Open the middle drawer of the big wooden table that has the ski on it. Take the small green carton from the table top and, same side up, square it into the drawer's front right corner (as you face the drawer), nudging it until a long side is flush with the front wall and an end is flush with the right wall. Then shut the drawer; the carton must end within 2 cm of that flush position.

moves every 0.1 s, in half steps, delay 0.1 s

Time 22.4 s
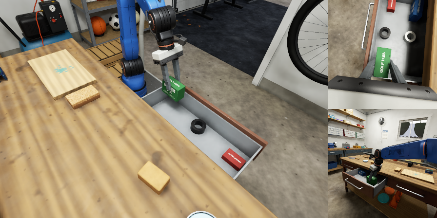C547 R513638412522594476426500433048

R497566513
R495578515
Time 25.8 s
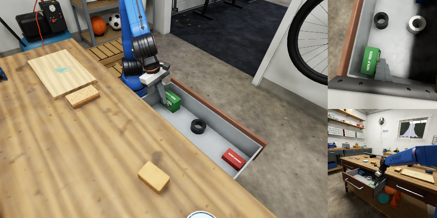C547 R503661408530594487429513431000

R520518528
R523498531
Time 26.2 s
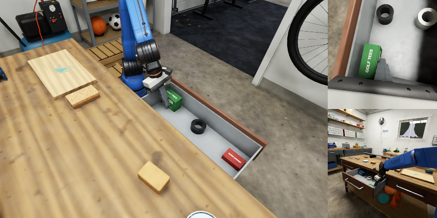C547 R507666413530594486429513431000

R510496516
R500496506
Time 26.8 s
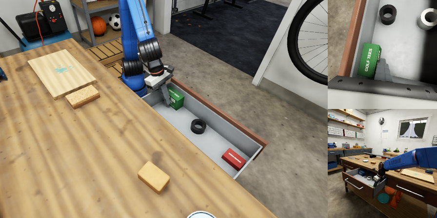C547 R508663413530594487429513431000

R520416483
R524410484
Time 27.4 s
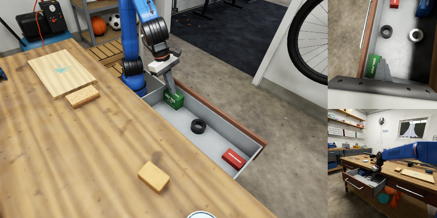C547 R513641408530594487429513431000

R507472495
R503486500
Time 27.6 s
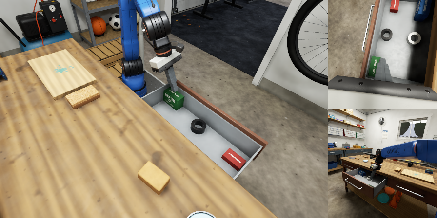C547 R514636407530594487429513431000

hold
hold
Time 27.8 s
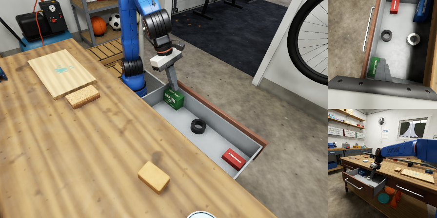C547 R515635407530594487429513431000

hold
R507496504499500502500
R517496504499500504500
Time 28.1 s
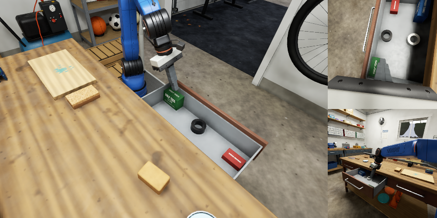C547 R515635407530594487429513431000

R532498509495502509500
R548498512494502513500
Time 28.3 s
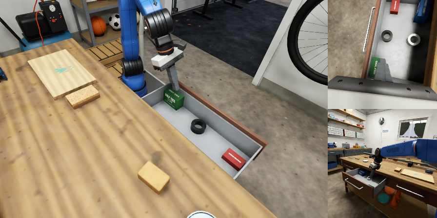C547 R516635407529595486429512431000

R565498517493502518500
R579498518492502522500
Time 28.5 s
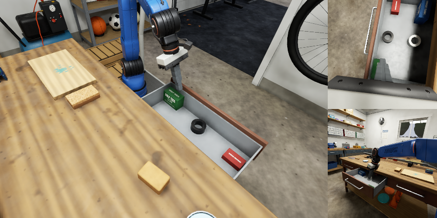C547 R522635408523596483428505431000

R594498523488504526500
R601496524486504528500
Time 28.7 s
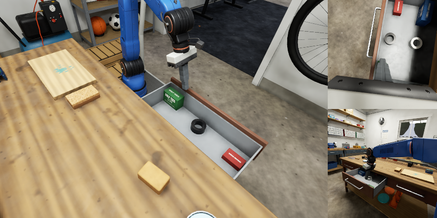C547 R528636410517597481427499432000

R605502525486504528500
R599510523488502526500
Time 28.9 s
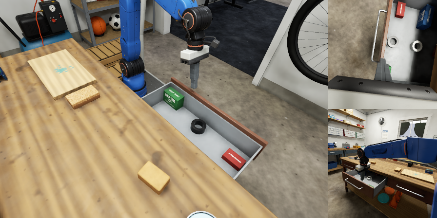C547 R541636412504597475427486433000

R581542520490502521500
R556574512493502515500
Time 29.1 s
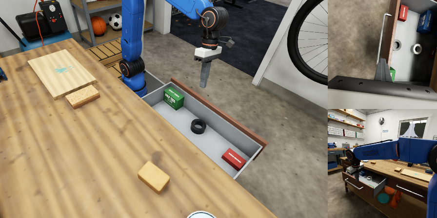C547 R549637414497596471428478435000

R526594507
R506592500499500502500
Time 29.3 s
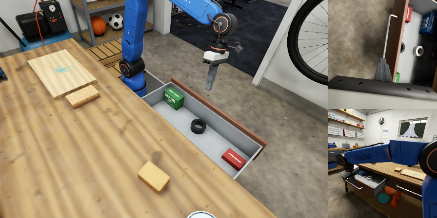C547 R555644415491594469429472436000

R484570488
R471544478
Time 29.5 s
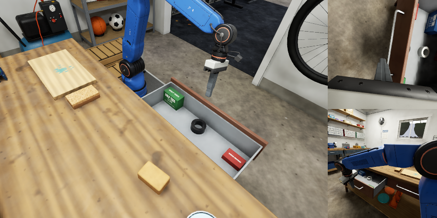C547 R556656415489594468429470436000

R461518469
R455504464
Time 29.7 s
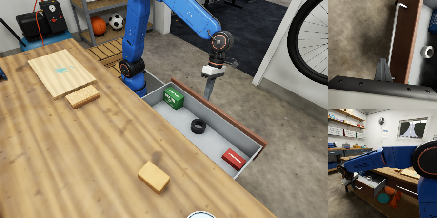C547 R553660412490594468429471436000

R443498450
R430496440
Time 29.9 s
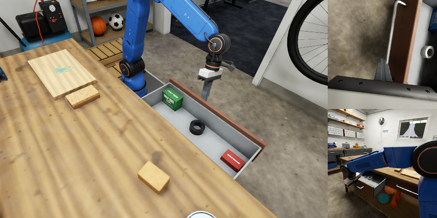C547 R549661408490594468429471436000

R421496432
R415496427
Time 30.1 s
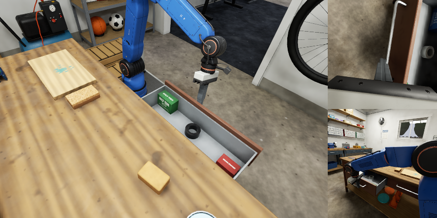C547 R543661404490594468429471436000

R414496425
R414496425
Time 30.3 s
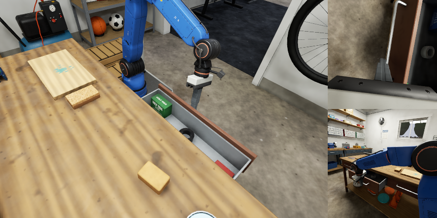C547 R533661394491594469429472436000

R415496427
R415494427
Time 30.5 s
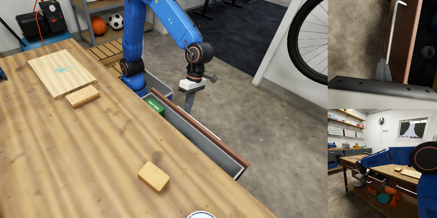C547 R524661387491595469429472436000

R420494431
R426494436
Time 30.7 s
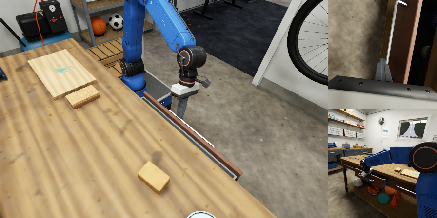C547 R518661381491595469429472436000

R440494448
R452494458
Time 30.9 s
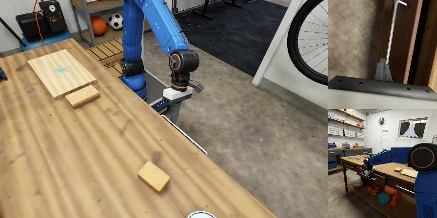C547 R510661374491595469429472436000

R468494472
R480494483
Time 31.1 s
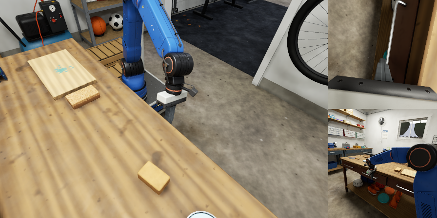C547 R504661368490595469429472436000

R492494493499500502500
hold
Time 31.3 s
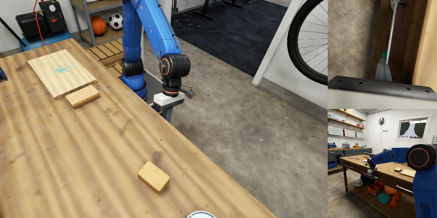C547 R502661367490595469429472436000

hold
hold
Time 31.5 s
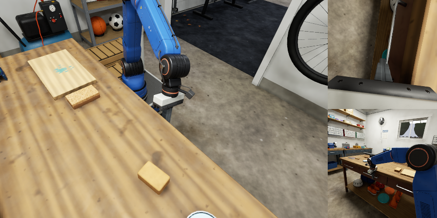C547 R502661367490594469429471436000

R498494499
R497494497
hold
R495494496
hold
R494494495
R500494500
hold
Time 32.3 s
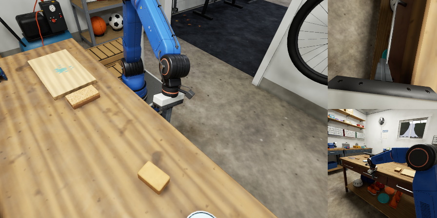C547 R502661367490595469429471436000

hold
hold
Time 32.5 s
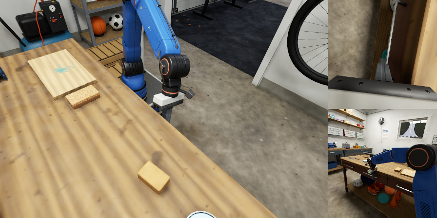C547 R502661367490594469429471436000

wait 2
R508492507
R518490516
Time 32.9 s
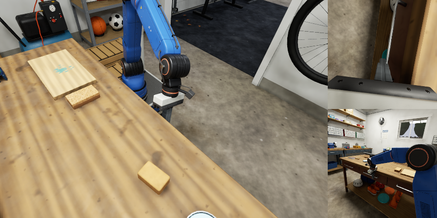C547 R503661367490594469429471436000

R535484533
R549476548500500500540
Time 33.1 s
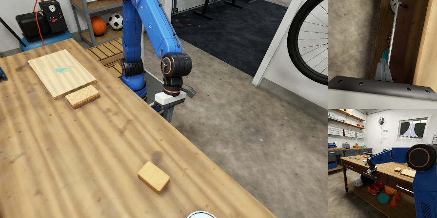C547 R506660370490594468429471436000

R561456558500500500540
R568440565500500500540
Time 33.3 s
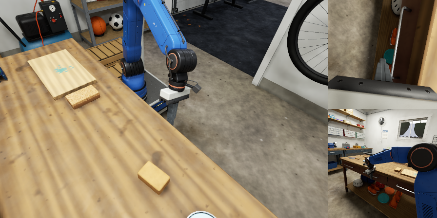C547 R510658374490594468429471436000

R571428564500500500540
R568424562500500500540
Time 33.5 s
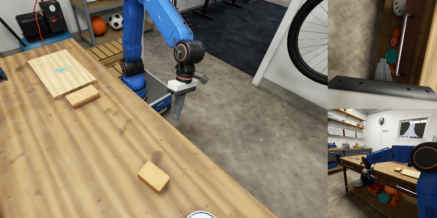C547 R519649382489594468429470436019

R558434553501500498540
R549444545501500498540
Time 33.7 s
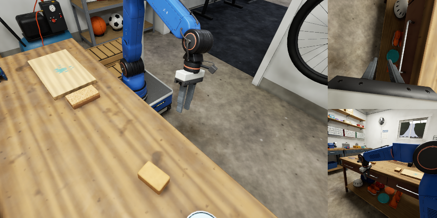C547 R524644386489594468429470436055

R533460532501500498531
R521472521
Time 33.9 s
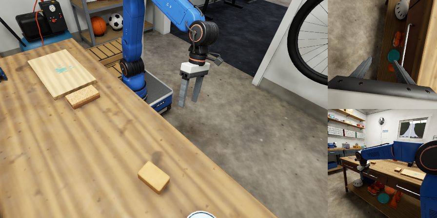C547 R528639390490594468429471436090

R509486511
R503494505
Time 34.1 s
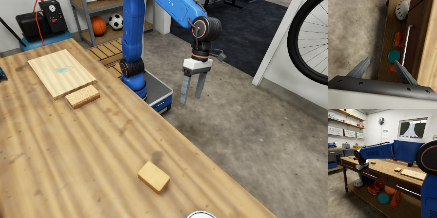C547 R530637392490594468429471436090

hold
hold
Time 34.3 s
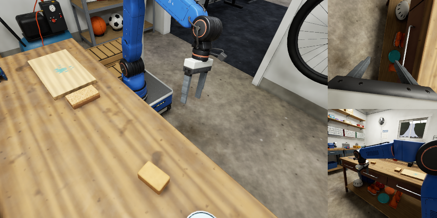C547 R530637392490594468429471436090

hold
hold
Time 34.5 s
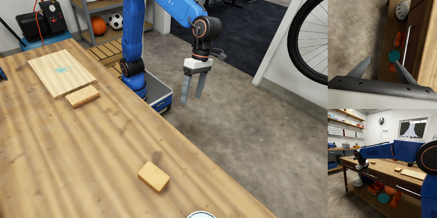C547 R530637392490594468429471436090

hold
hold
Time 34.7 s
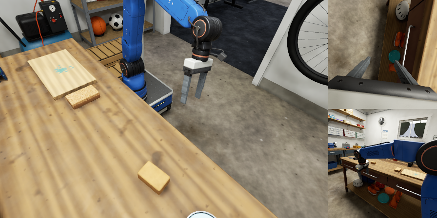C547 R530637392490594468429471436090

hold
hold
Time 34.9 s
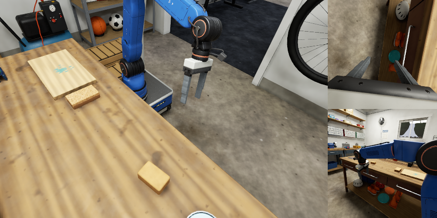C547 R530637392490594468429471436090

done
